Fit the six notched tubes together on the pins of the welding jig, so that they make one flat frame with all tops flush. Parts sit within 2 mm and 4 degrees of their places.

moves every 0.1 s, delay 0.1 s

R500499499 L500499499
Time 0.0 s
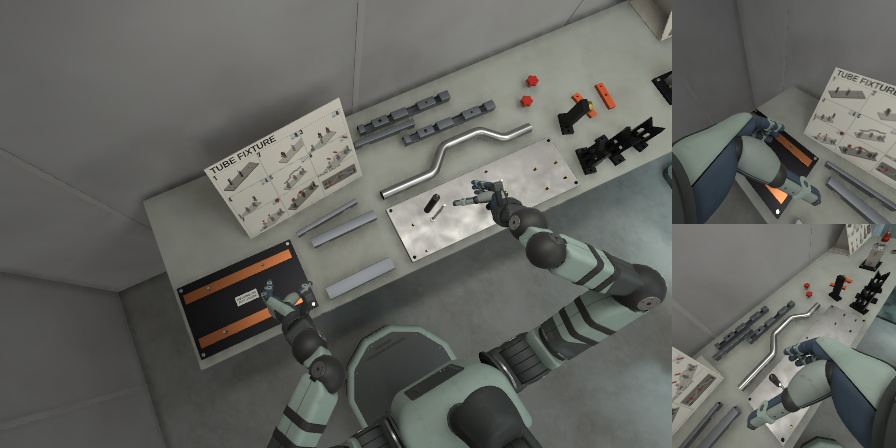C575 R576731330428564527563544564080t513490603i518589604m503590605r489590602e646701270 L469739275519567572597476498081t513510603i518411604m503411605r489410602e469698179

R500497499 L500497499
R500491499e499491501 L501491499e500491501
R501482498e500483501 L501483499e500482501
R501475498e499477500 L501475498e500477501
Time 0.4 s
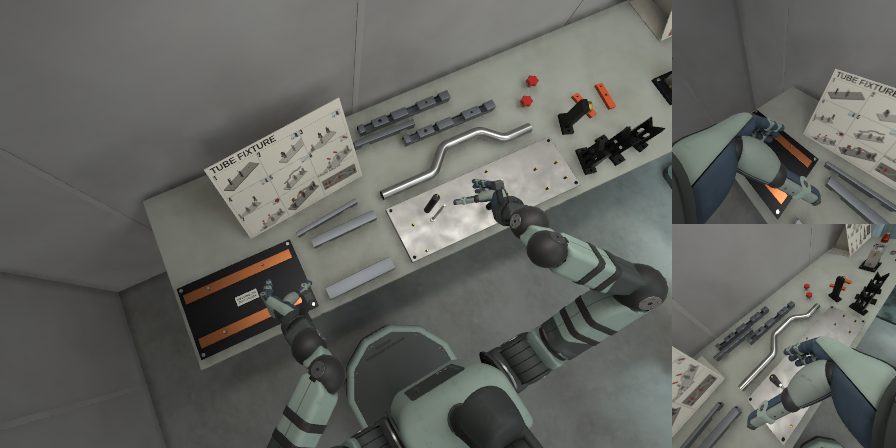C575 R576727330428564527563544564080t513490603i518589604m503590605r489590602e646698270 L469735275519567572597476497081t513510603i518411604m503411605r489410602e469694179

R501472498e497476499 L500472498e501477500
R500474499e498477499 L500474499e501478500
R500478499e499479500 L500478499e500479501
R500480499e499479501 L500480499e499479501
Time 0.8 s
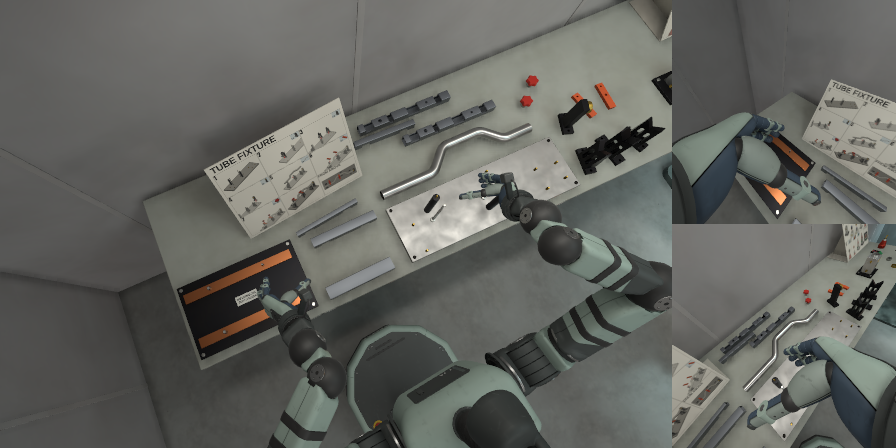C575 R576717330428564527563544564080t513490603i518589604m503590605r489590602e646688270 L469724275519567572597476498081t513510603i518411604m503411605r489410602e470685178

R500479499e500479501 L501479499e499479501
R500480499e500479501 L501480499e499479501
R500484499e501481502 L500485499e498481502
Re501490502 L500493499
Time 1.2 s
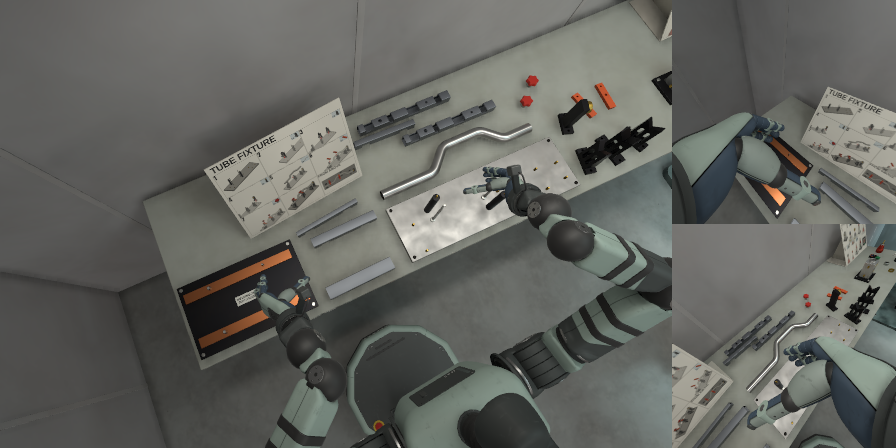C575 R576709330428564527563544565080t513490603i518589604m503590605r489590602e646679270 L469716275519567572597476497081t513510603i518411604m503411605r489410602e469676179

hold
R501500499
hold
hold
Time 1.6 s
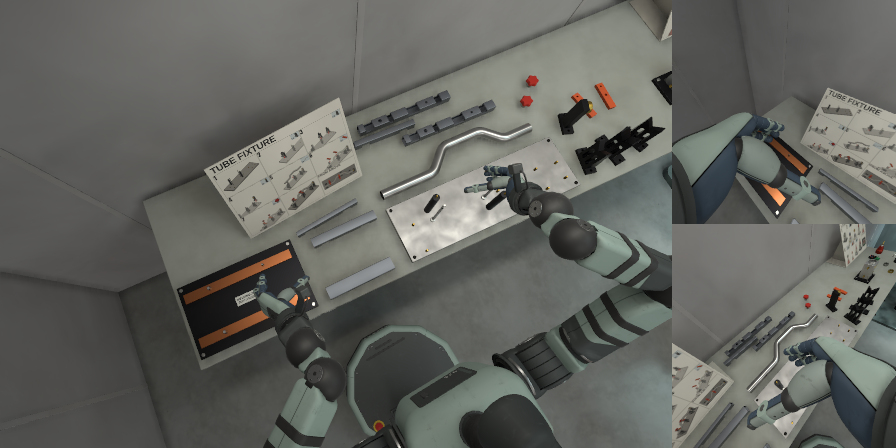C575 R576709330428564527563544564080t513490603i518589604m503590605r489590602e646679270 L469716275519567572597476498081t513510603i518411604m503411605r489410602e469675179

B501499499
B505492495
B512479489
B519468483
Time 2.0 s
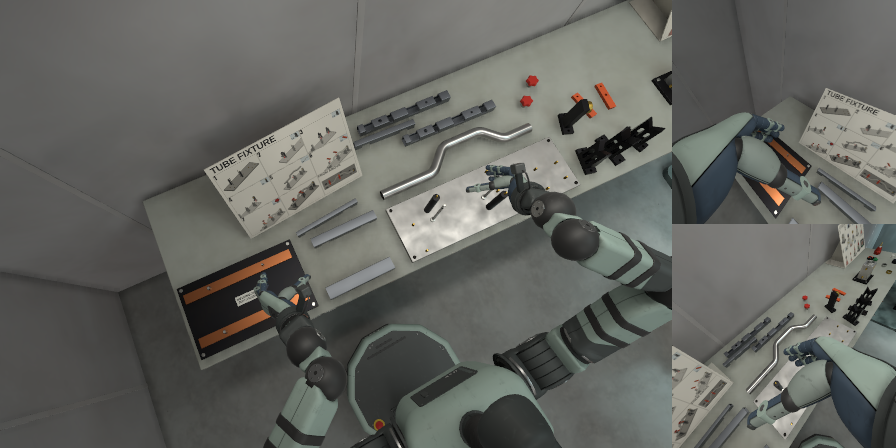C575 R578707332429564528564543564080t513490603i518589604m503590605r489590602e650679273 L471716279520566572597475496081t513510603i518411604m503411605r489410602e471675184

B520466481
B516473485
B509486492
B507489494
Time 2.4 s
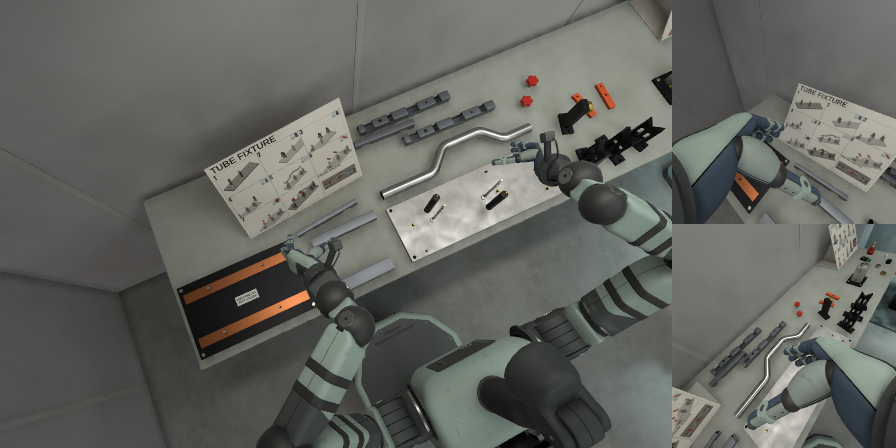C575 R595710348429564530566545560080t513490603i518589604m503590605r489590602e660679281 L485716299522568570597476492081t513510603i518411604m503411605r489410602e478675200

B512482489
R496497495 B520472483
B522469481
B518474485
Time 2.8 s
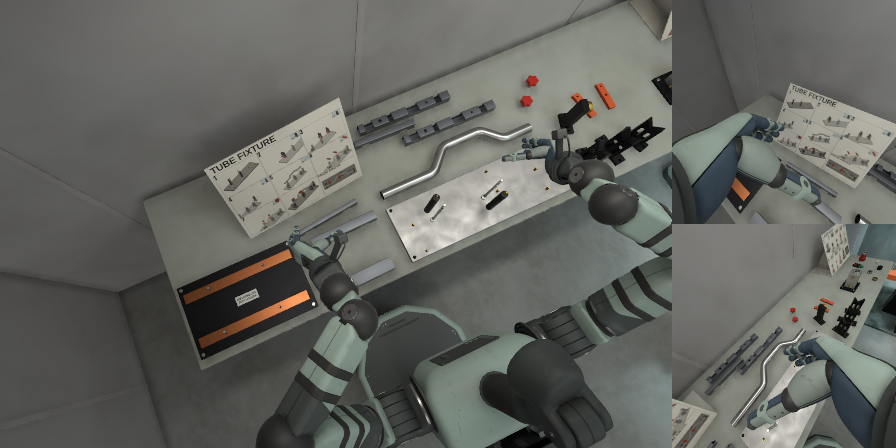C575 R603708353431564534569543558080t513490603i518589604m503590605r489590602e668679288 L492716309526566570596475488081t513510603i518411604m503411605r489410602e483675215

B510485492
B509489494
B514483489
B522474484
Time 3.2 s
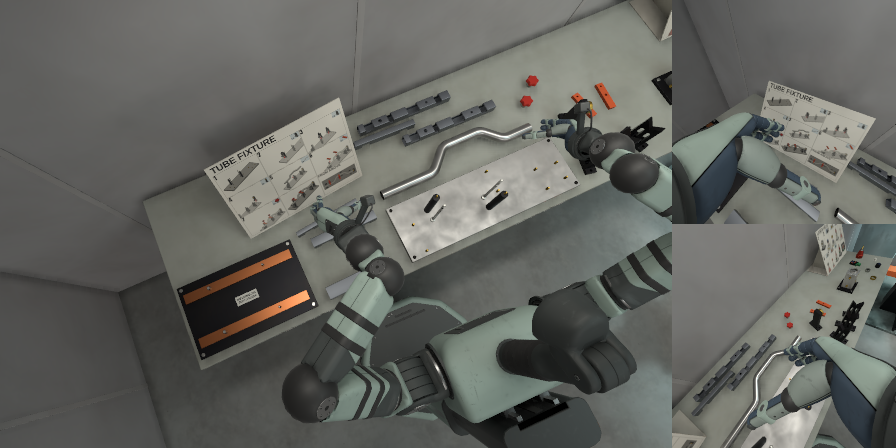C575 R611707359432564536571543556080t513490603i518589604m503590605r489590602e674678293 L499715318528566570596476485081t513510603i518411604m503411605r489410602e487676224

B524471482
B521476485
B512487491
B509489493
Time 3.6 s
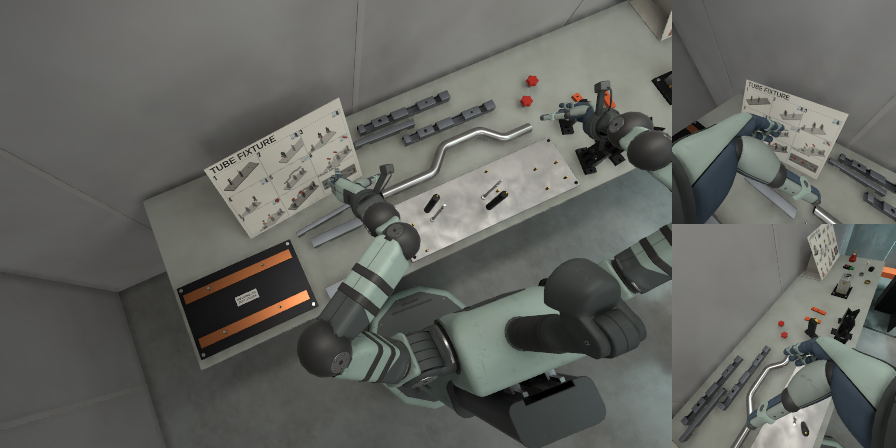C575 R626711376433564537572545552080t513490603i518589604m503590605r489590602e683679301 L512717340530568567595476481081t513510603i518411604m503411605r489410602e493675241

B514483489
B523474484
B525471481
B521475484
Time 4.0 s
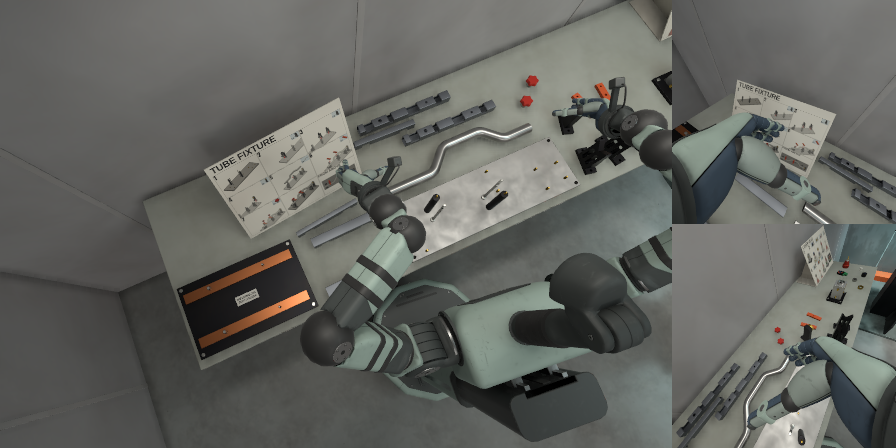C575 R633707379436564542575543550080t513490603i518589604m503590605r489590602e692679308 L518716347534566567594475477081t513510603i518411604m503411605r489410602e500675256

L507501508 B512486491
B510490494
B516485490
B524477484
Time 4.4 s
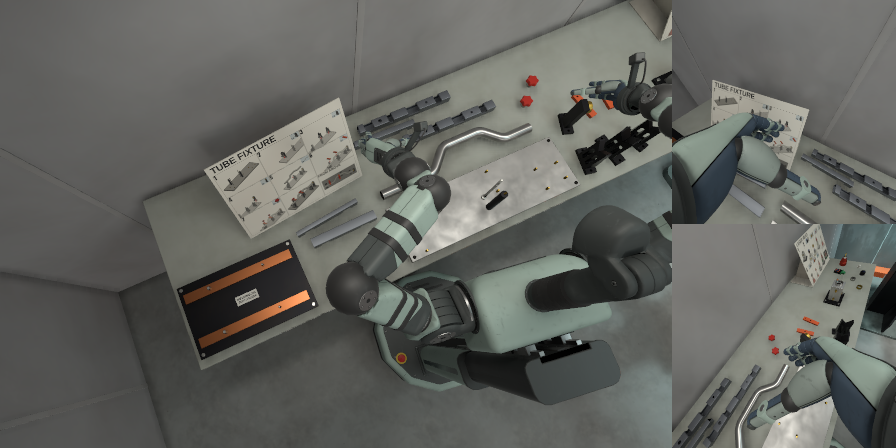C575 R642707385437564544576543548080t513490603i518589604m503590605r489590602e698678312 L526715357535566566594476474081t513510603i518411604m503411605r489410602e503676265

B527474482
B522478485
B513488491
B510491493
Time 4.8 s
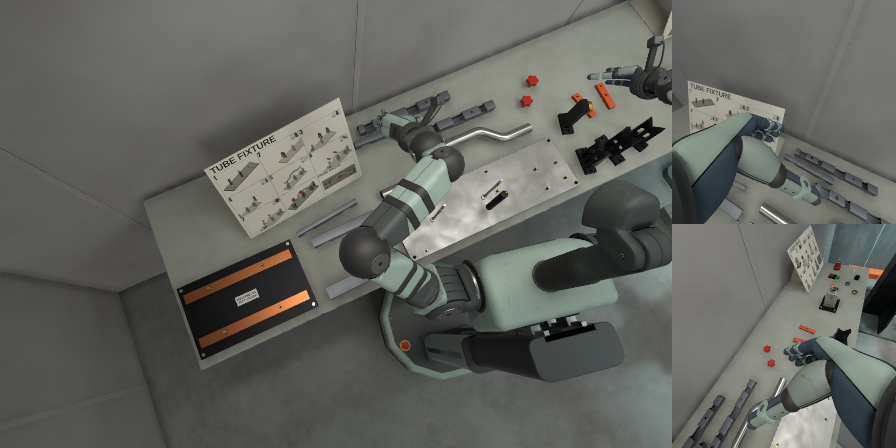C575 R658711402438564545578545544080t513490603i518589604m503590605r489590602e706679320 L540717378537568563593476471081t513510603i518411604m503411605r489410602e511675282

B517485488
B525476482
B528474481
B523480485
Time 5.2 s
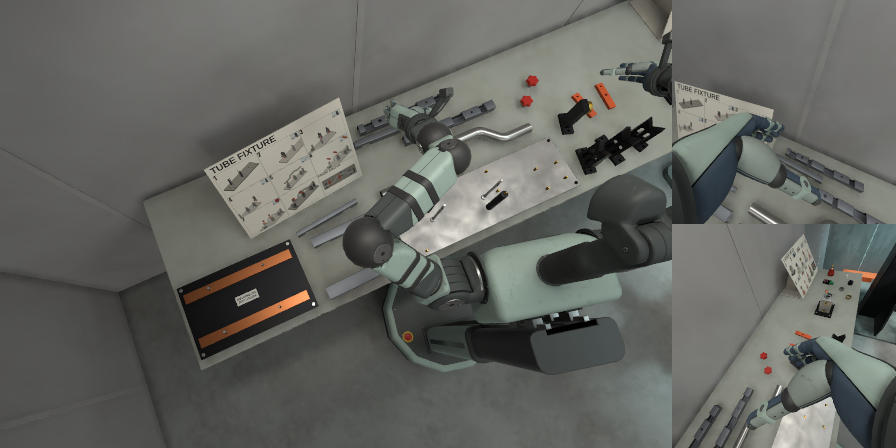C575 R665707403441564549580543541080t513490603i518589604m503590605r489590602e714679327 L547716385541566563591475467081t513510603i518411604m503411605r489410602e517675296

B512490492
hold
hold
hold
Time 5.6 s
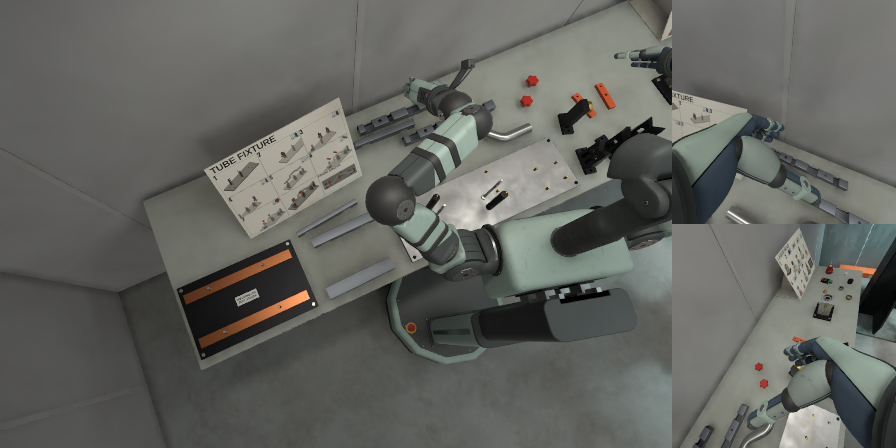C575 R670708408441564549581544540080t513490603i518589604m503590605r489590602e717678328 L552716392541566562591476465081t513510603i518411604m503411605r489410602e519676300

hold
hold
hold
hold
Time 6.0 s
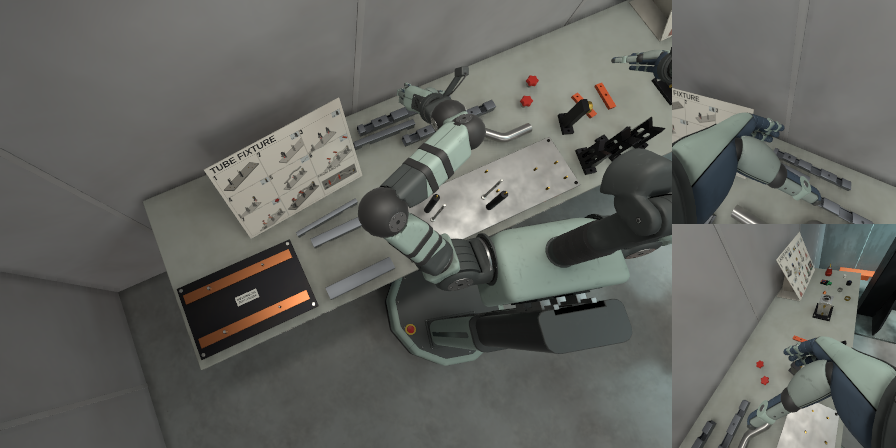C575 R671709410441564549581544540080t513490603i518589604m503590605r489590602e717679329 L552717393541567562591476465081t513510603i518411604m503411605r489410602e520675301

hold
hold
R497499497
R495506502500497499500t500503501i500497501m500496500r500496500
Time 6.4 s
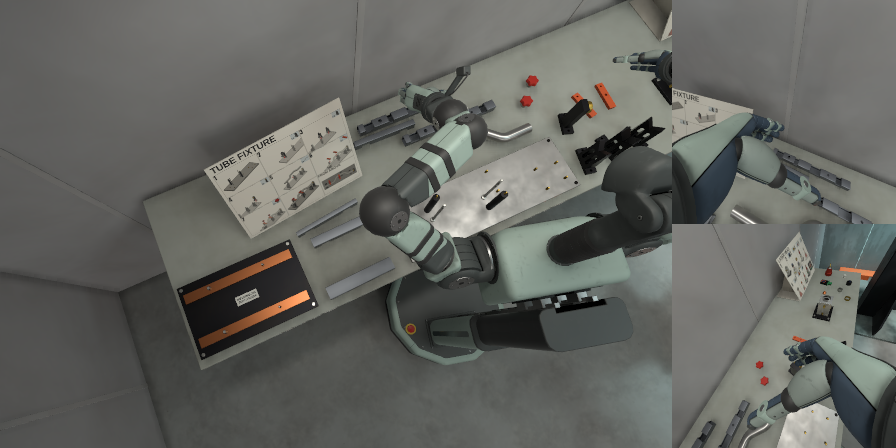C575 R670708408441564549581543540080t513490603i518589604m503590605r489590602e717679328 L552716391542566562591476465081t513510603i518411604m503411605r489410602e519675301

R490513505499494498500t500507501i500493501m500493500r500493500
R482520505499489496500t500510501i500490501m500490500r500490500
R474526504500484495500t500511500i500490500m500489500r500490500
R469529503501482495500t500511500i500490500m500489500r500489500
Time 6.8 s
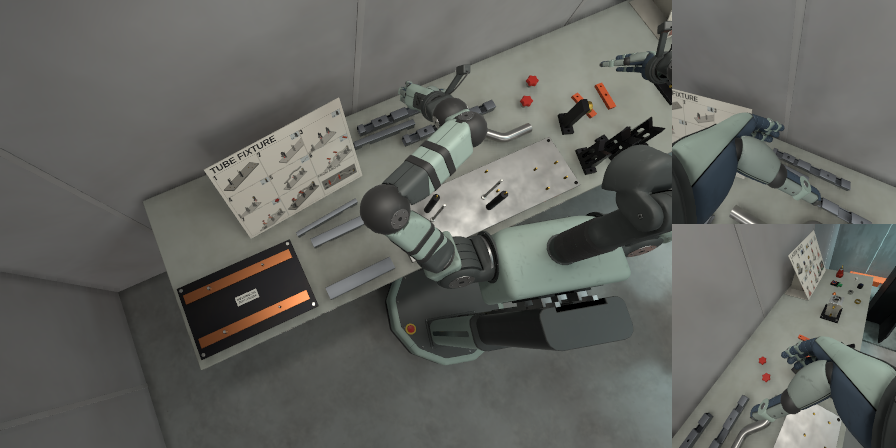C575 R663717410438568539576540551067t513500605i518578606m503579605r490580602e716680332 L552716392541567562591476465081t513510603i518411604m503411605r489410602e520675301

R468531504501482495500t500510500i500490500m500489500r500490500
R468531505501482494500t500509500i500495500m500497500r500494500
R469532506501482494500t500501500i500501500r500499500
R469531505502482495500t500501500i500499500m500498500r500498500
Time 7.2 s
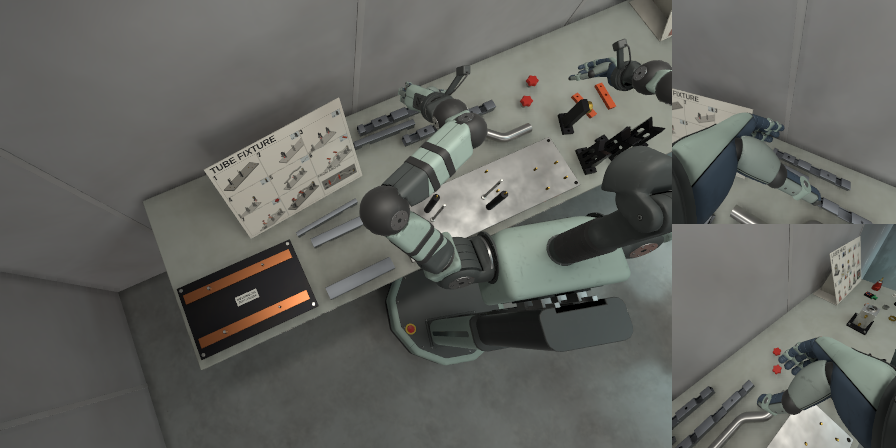C575 R649730412436573524563533570049t513510605i518571606m503572605r490571602e713682340 L552716392541567562591476465081t513510603i518411604m503411605r489410602e520675301

R469531505502482495500t500507500i500495500
R468530504502482495500t501519497i500488499m500493499
R468530505503482495500t500499500i500499500m500499500
R469531505503482496500t500494500
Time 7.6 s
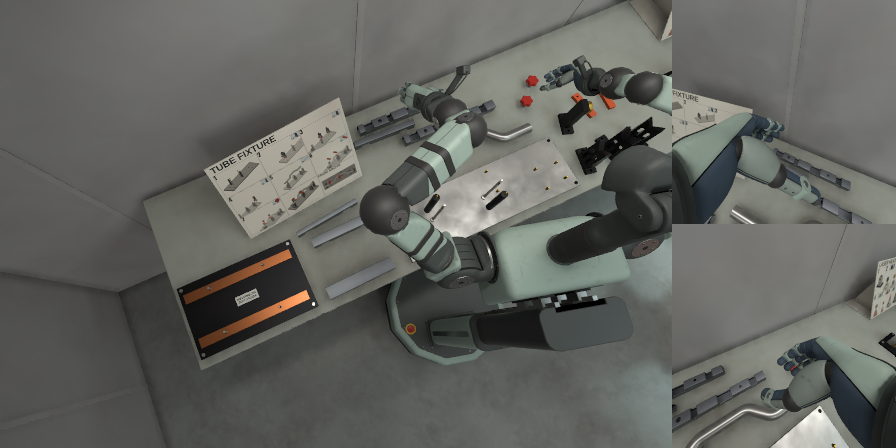C575 R635744414437577509544526586032t513520604i518563605m503567605r490569602e707684349 L552716392541567562591476465081t513510603i518411604m503411605r489410602e520675301

R469531505503482496500
R469531505504482496500
R469531505504482496500e480516525
R469531505504483496500e480517525
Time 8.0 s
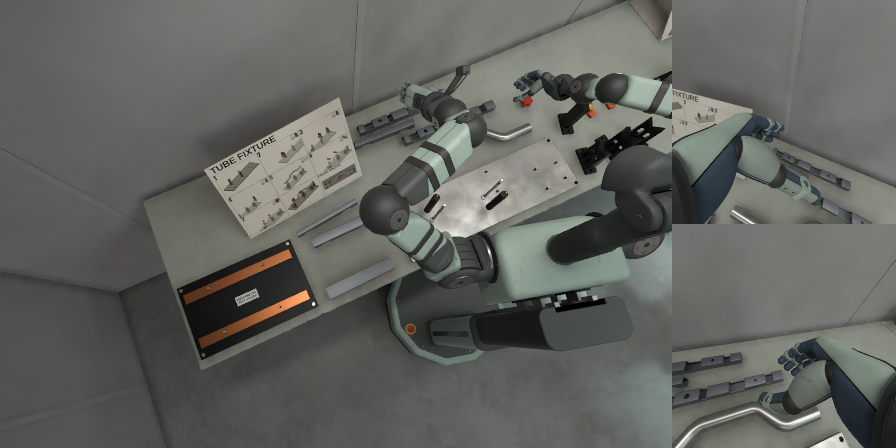C575 R622757416442581497522519596045t513511604i518568606m503569605r490569602e699689359 L552716392541567562591476465081t513510603i518411604m503411605r489410602e520675301

R468531505505482496500
R468530505505482497500
R469531504505482497500
R469531504505482498500
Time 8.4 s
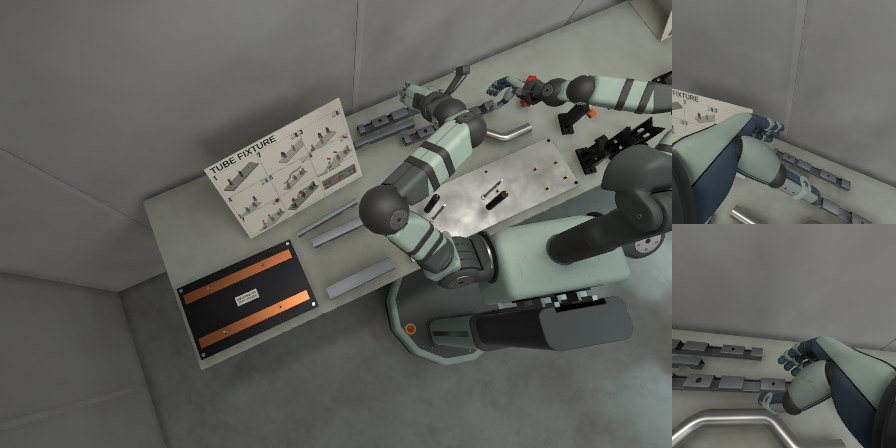C575 R609771418448585488497512599045t513510604i518568606m503569605r490569602e689696368 L552716392542567562591476465081t513510603i518411604m503411605r489410602e519675301

R469532504505483498500
R470533504506483498500
R472533504506482499500
R477533504506483499500
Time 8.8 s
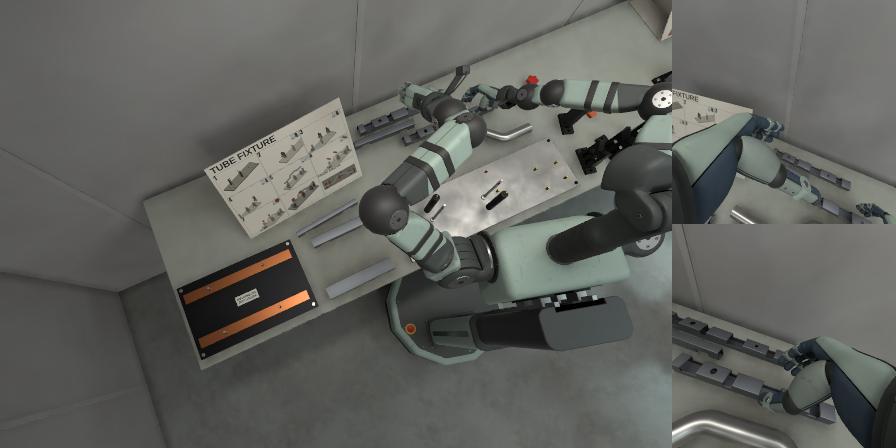C575 R596785420455588482471505596045t513510604i518568606m503569605r490569602e678706375 L552716392542567562591476465081t513510603i518411604m503411605r489410602e519675301

R482531503505485499500
R489524501504489500500
R496515499502493500500
R500507499
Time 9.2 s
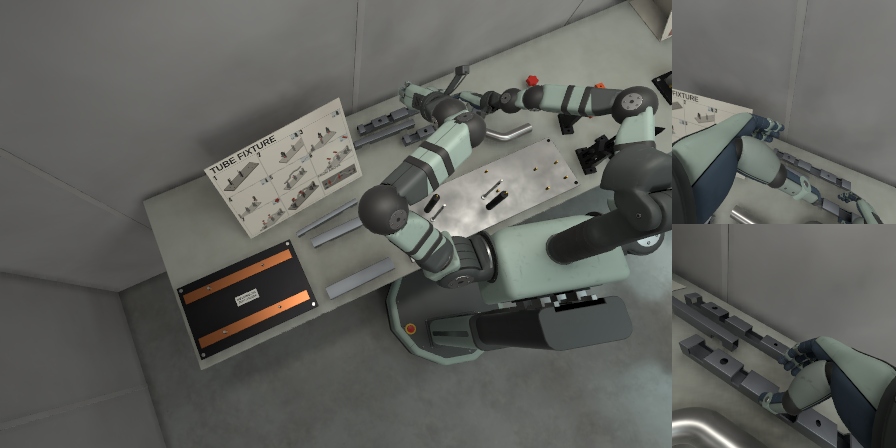C575 R590796421459589479455500590045t513510604i518568606m503569605r490569602e672714378 L551716392542567562591476465081t513510603i518411604m503411605r489410602e519675301

R501502499
hold
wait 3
R502498499
hold
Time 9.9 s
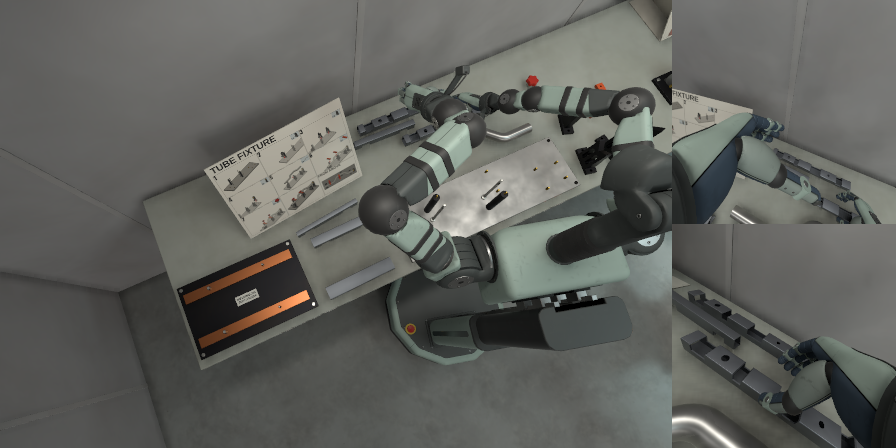C575 R590796421459589479455500589045t513510604i518568606m503569605r490569602e672715378 L552716392542567562591476465081t513510603i518411604m503411605r489410602e519675301

hold
hold
R502506500501500501500
R503514502
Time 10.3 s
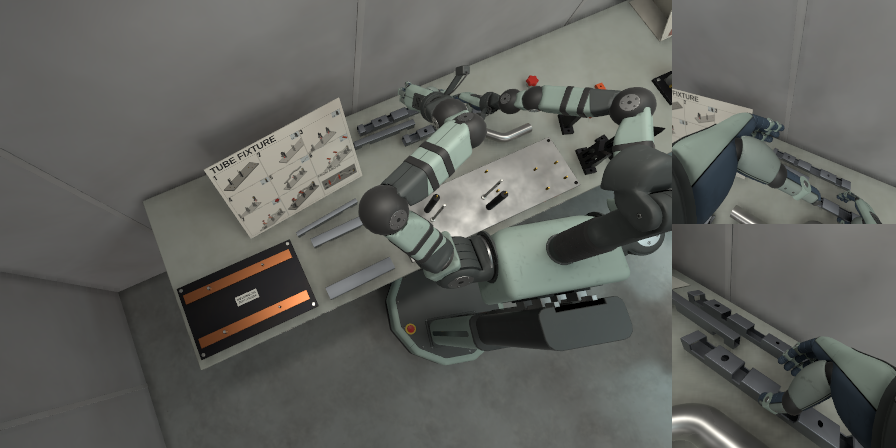C575 R591797421459589480455500589045t513510604i518568606m503569605r490569602e673715378 L552716392542567562591476465081t513510603i518411604m503411605r489410602e519675301

R503523502
R502526501t500502500i500498500m500498500r500498500
R501521499t500506500i500495500m500495500r500495500
R501513499m500495500r500495500
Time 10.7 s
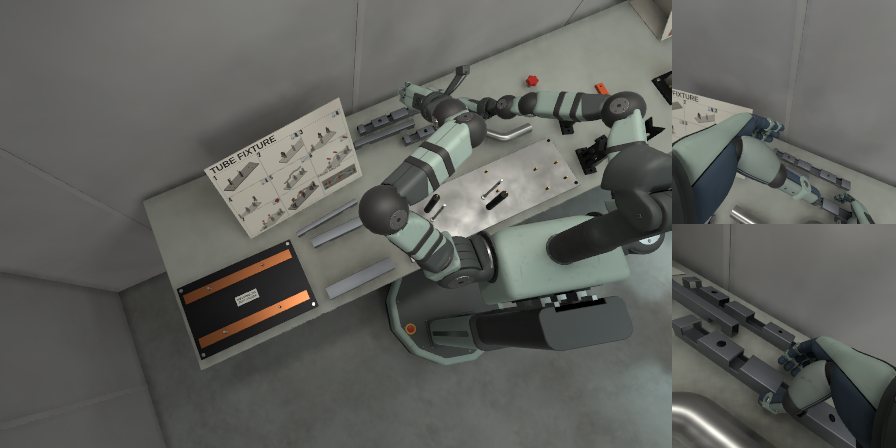C575 R591807422459589480455499589042t513512604i518566606m503567605r490567602e671722379 L552716392542567562591476465081t513510603i518411604m503411605r489410602e519675301

R501506499i500495500m500495500r500495500
Rt500504500i500494500m500495500r500495500
Ri500494500m500495500r500495500
R500499499t500504500i500494500m500495500r500495500
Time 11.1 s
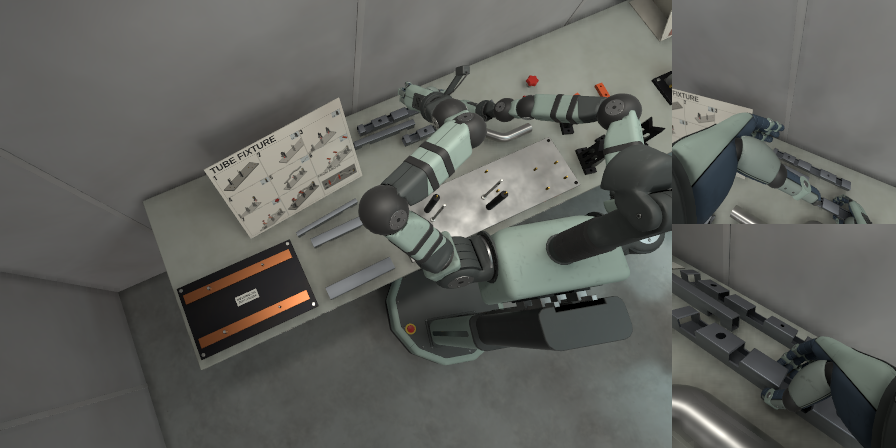C575 R592809422459589480455499589030t513517604i518559606m503560605r490561602e671723379 L552716392542567562591476465081t513510603i518411604m503411605r489410602e519675301

Rt500504500i500494500m500495500r500495500
Rt500499500i500499500m500495500r500495500
R500499498t500504500i500496499m500499500r500494500
Rt501514497i500491497m500497498r500498499
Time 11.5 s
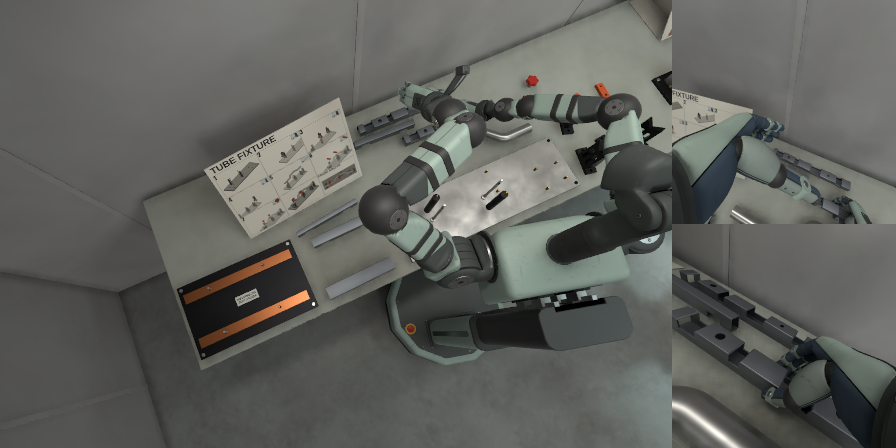C575 R591808423459589480455499589028t513517605i518557606m503557606r490556603e671723379 L552716392542567562591476465081t513510603i518411604m503411605r489410602e519675301

Rt502523494i500487496m500496498r500497499
Rt502526492i499486496m500494498r500496499
Ri499485496m500493498r500497499
Rt502525492i499485495r500496499
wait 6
R501495499 L501504501500501501500t500497501i500503501m500503500r500504500
R501486499 L501511506499504502500t500494501i500507501m500507500r500507500
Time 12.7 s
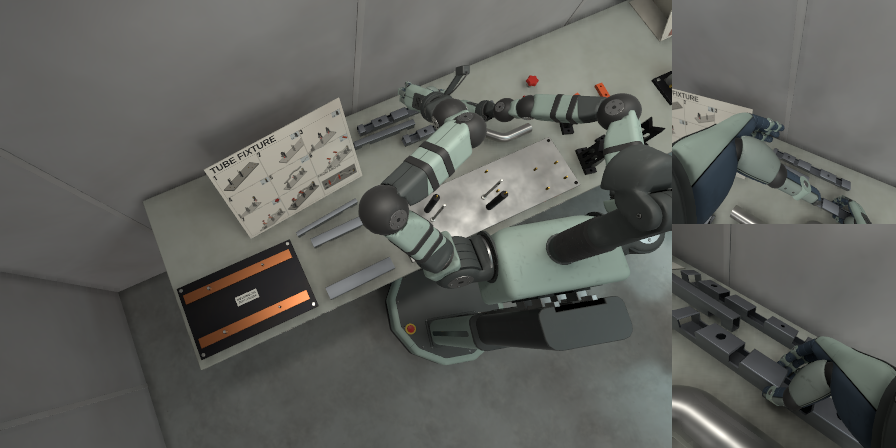C575 R591808422459589480455499589024t513519605i517556605m503556605r489556602e671723379 L552716392542567562591476465081t513510603i518411604m503411605r489410602e519675301

R501472499 L501523513498508503500t500490501i500510501m500510500r500510500
R502457499e510475495 L501536519497512505500t500489500i500510500m500511500r500510500
R506448496e515469492 L501545523497514506500t500489500i500510500m500511500r500511500
R512446492 L502548525497516506500t500489500i500510500m500511500r500511500
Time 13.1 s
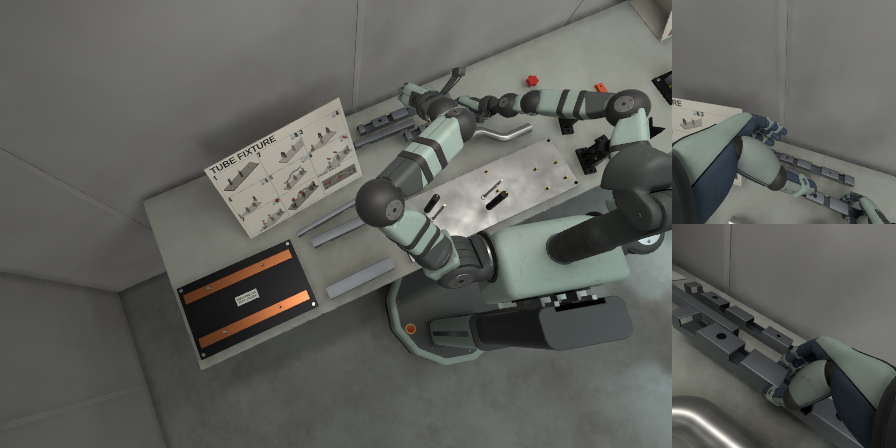C575 R592796422459589480455499589024t513519605i517556605m503556605r489555602e675713377 L552728399545571553586479454064t513499605i518423605m503422605r490422602e517681309

R518449489 L502548526498516507500t500498500i500501500m500504500r500506500
R523452486 L502549526499516507500t500490500i500504500m500502500r500505500
R526454484 L503548526499516507500t500499500i500501500m500501500r500501500
R529457482 L503548526499516508500t500496500i500504500m500505500r500503500
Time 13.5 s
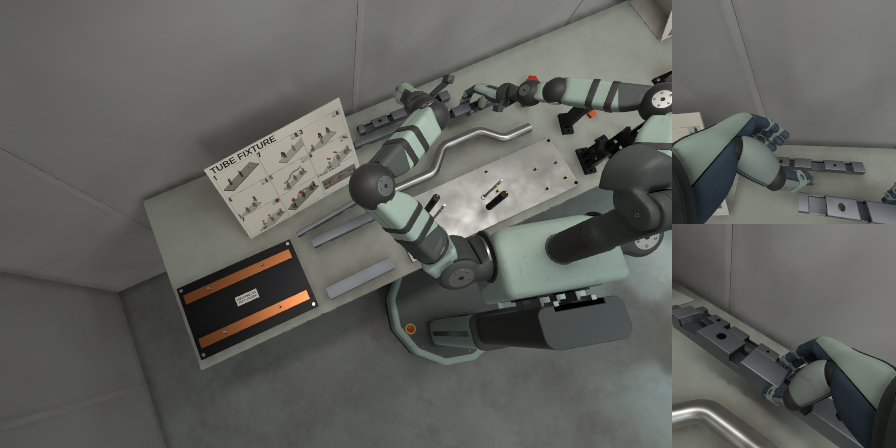C575 R600776417459589480455499589024t513519605i517556605m503556605r489555602e687699370 L552750410549578540575485436048t513490605i518429606m503429605r490431602e515690321

R529460482 L502548526500516508500t500498500i500501500m500501500
R528463483 L502548526500516507500t501484498i500508499m500504499
R522470486 L502548526500516507500t499500500i500501500m500501500r500501500
R515479490 L502549525501516508500t500496500i500503500m500503500
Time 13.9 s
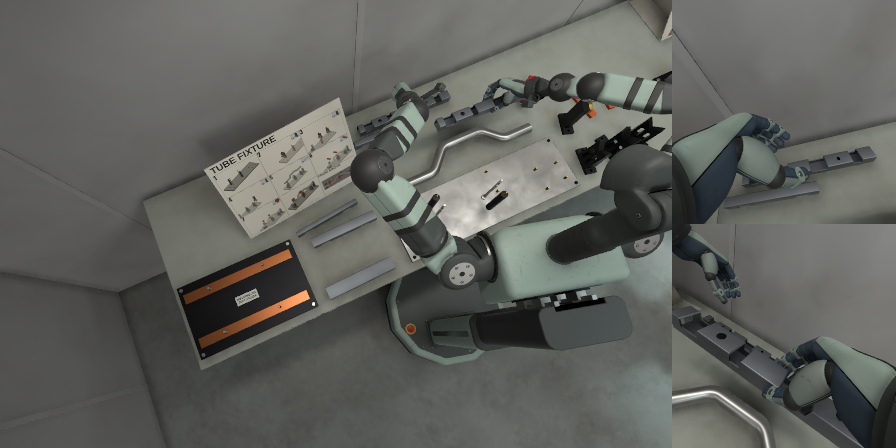C575 R611760410458589480455499589024t513519605i517556605m503556605r489555602e699691360 L553770422548584527560492420036t513482604i518435605m503433605r490433602e517700333

R509488494 L502549522501515507500t499507500i500499500m500501500
Re504502500 L501546519502514506500t500504500
L501538513502512505500
L501526506501508504500
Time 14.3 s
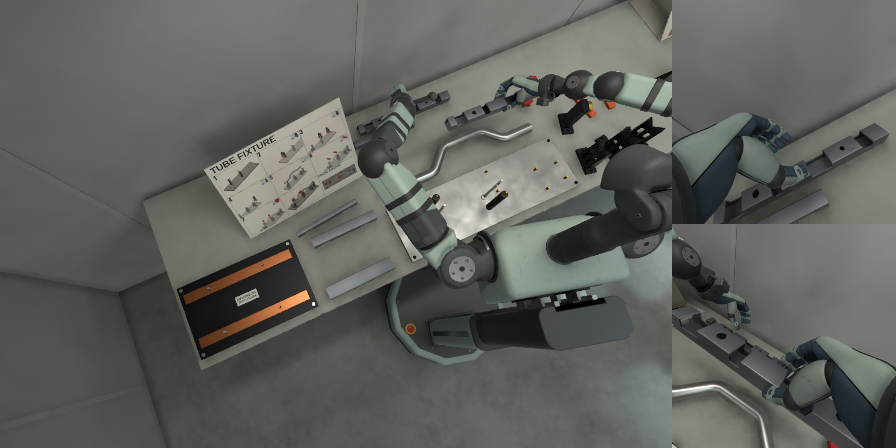C575 R614756409459589480455499589024t513519605i517556605m503556605r489555602e702690359 L553791431544588518542498409040t512487604i518434605m503434605r490433602e522712343

R500497498 L501513501501504502500
L501503498501502501500e500507502
Le499507502
hold
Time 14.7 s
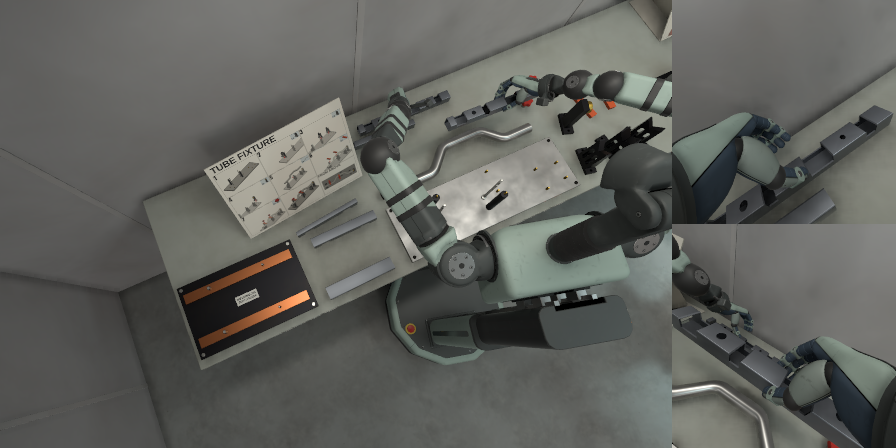C575 R614756409459589480455499589024t513519605i517556605m503556605r489555602e702690358 L554796432542589516536500407041t513487604i518434605m503434605r490433602e522715344

hold
hold
L500499499
L500500499
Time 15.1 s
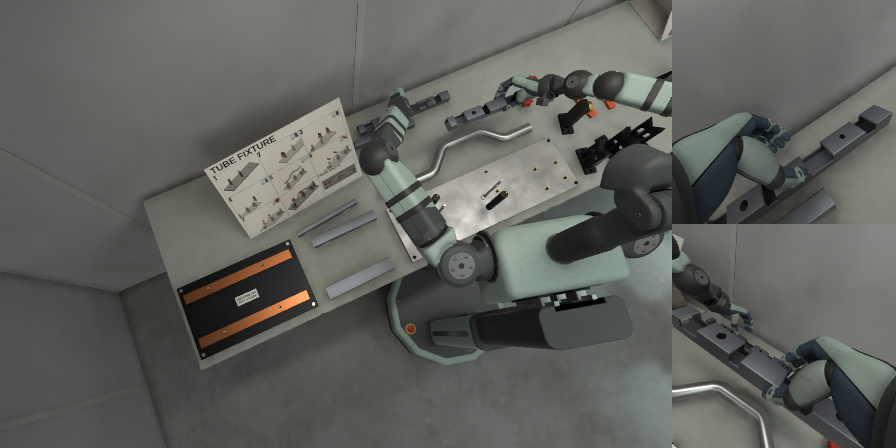C575 R614756409459589480455499589024t513519605i517556605m503556605r489555602e702690358 L553796432542589516537500407041t513487604i518434605m503434605r490433602e522715344

L500506498
L500513497501500499500
L499521497
L499524497t500498500i500502500m500501500r500502500
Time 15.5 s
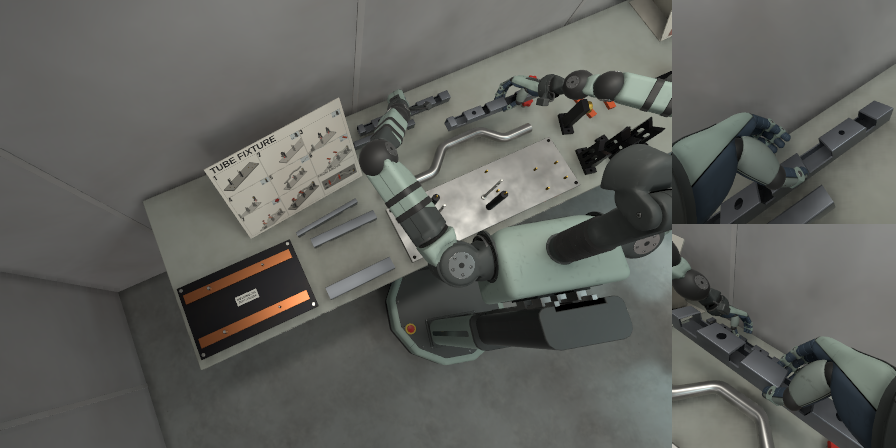C575 R614756409459589480455499589024t513519605i517556605m503556605r489555602e702690358 L553802432543589517537500407041t513487604i518434605m503434605r490433602e521719345

L500520498500500499500t500495500i500505500m500504500r500505500
L500512499r500505500
L500505498t500495500i500505500m500504500r500505500
Lt500496500i500505500m500504500r500505500
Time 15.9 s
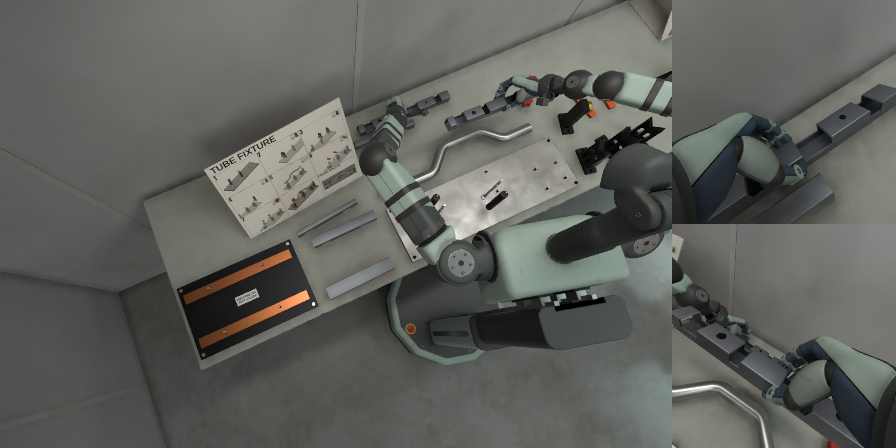C575 R614756409459589480455499589024t513519605i517556605m503556605r489555602e702690358 L553808431544588517537500407032t513483605i518439605m504438605r490438602e522723346

Lt500496500m500504500r500505500
Rt501525492i500486496m501494498r501496498 Lt500501500m500504500r500505500
Li500499500m500504501r500505500
Li500499500m500502500r500501500
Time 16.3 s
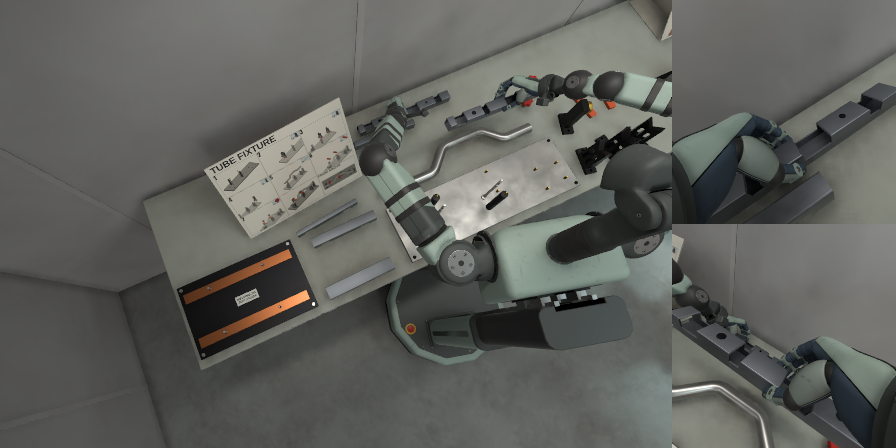C575 R614756409459589480455499589024t512519605i518556606m503556605r489555602e702690358 L553808431544588517537500407029t513483605i518441605m504442605r490443603e522723346

L501498498t501489498i500505499r500502499
Lt501479495i500511497m500503498r500503499
Rr501497499 L501498498t502474492i499514496m500506497r500505499
Lt502476492m500507497
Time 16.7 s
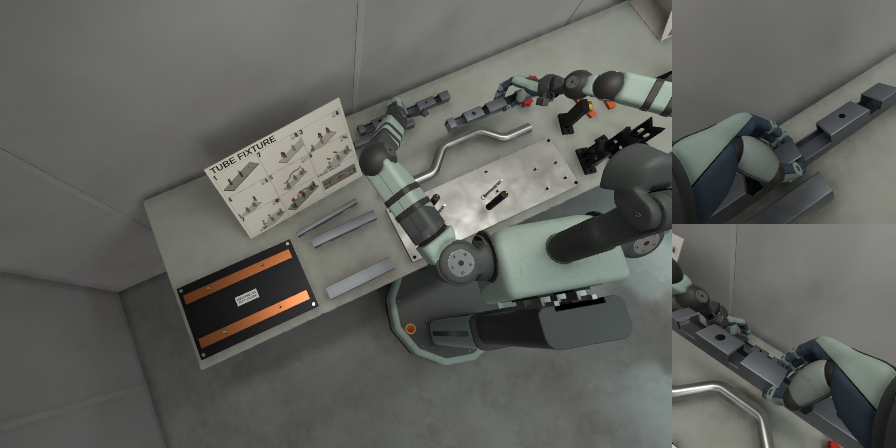C575 R614756409459589480455499589024t512519605i518556606m504556605r490556602e702690358 L553808431544588517537500407025t513480604i518442605m503442605r489443602e522723346

Li499514496m500508497r501505498
Li500514496m500507498r501506498
hold
Lr500505499
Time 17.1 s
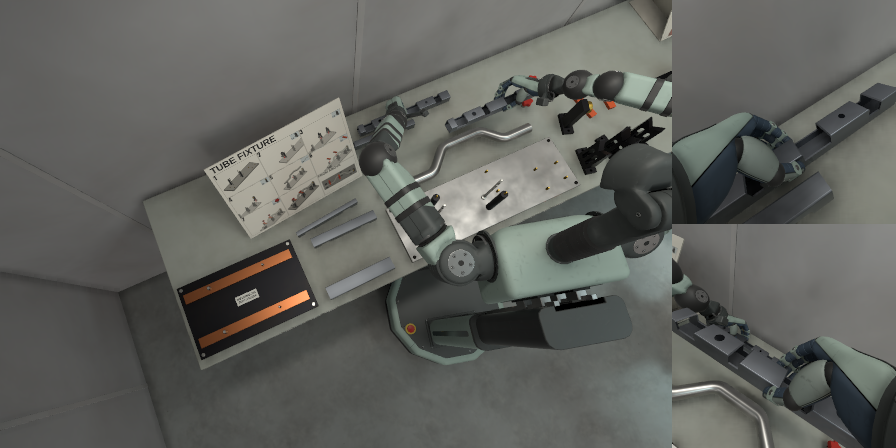C575 R614756409459589480455499589024t512519605i518556606m504556605r490556602e702690358 L553808431544588517536500407025t513480604i517443605m503443605r489443602e522723346

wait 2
Rt503525492r500497499
hold
L501493498
L501485498
